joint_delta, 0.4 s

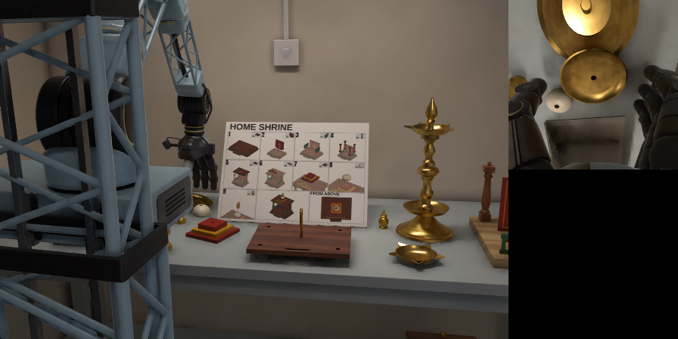R joints -10 52 -2 91 7 37 6, 787 127 56, 1 5 -100, 100 -5 1, 141, tips 0 -83 176, 30 81 178, 0 81 178, -30 81 178. Torso joints 555. Camera -702 -481 521, 93 26 -25, 26 -96 -2

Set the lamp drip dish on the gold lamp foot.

R516521515499509475485499t500499500i500500500m500500500r500500500
